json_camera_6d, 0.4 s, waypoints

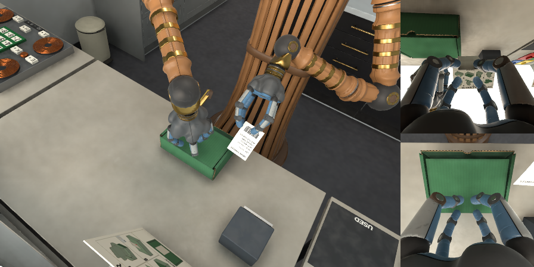R -28 22 951, 4 45 89, 18 87 -45, 41, tips 0 -25 179, 25 0 179, 0 36 184, -39 -1 184. L 162 -24 933, -42 90 10, 81 33 48, 49, tips 0 34 179, 35 0 179, 0 -34 179, -35 0 179. Base. Camera 871, 10 -62 -78
{"right": {"position": [-0.028, 0.022, 0.951], "rotation": [0.982, -0.184, 0.043, 0.183, 0.874, -0.450], "gripper": 0.041, "thumb": [0.000, -0.025, 0.179], "index": [0.025, 0.000, 0.179], "middle": [0.000, 0.036, 0.184], "ring": [-0.039, -0.001, 0.184]}, "left": {"position": [0.162, -0.024, 0.933], "rotation": [-0.401, -0.289, 0.869, 0.812, 0.327, 0.484], "gripper": 0.049, "thumb": [0.000, 0.034, 0.179], "index": [0.035, 0.000, 0.179], "middle": [0.000, -0.034, 0.179], "ring": [-0.035, 0.000, 0.179]}, "base": [0.000, 0.000, 0.000]}

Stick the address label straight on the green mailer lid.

{"right": {"position": [-0.048, 0.028, 0.904], "rotation": [0.982, -0.180, 0.050, 0.183, 0.870, -0.458], "gripper": 0.031, "thumb": [0.000, -0.024, 0.179], "index": [0.025, 0.000, 0.179], "middle": [0.000, 0.025, 0.179], "ring": [-0.026, 0.000, 0.179]}, "left": {"position": [0.093, -0.045, 0.935], "rotation": [-0.464, -0.199, 0.863, 0.787, 0.355, 0.505], "gripper": 0.050, "thumb": [0.000, 0.035, 0.178], "index": [0.036, 0.000, 0.179], "middle": [-0.001, -0.034, 0.178], "ring": [-0.036, 0.000, 0.178]}, "base": [0.000, 0.000, 0.000]}
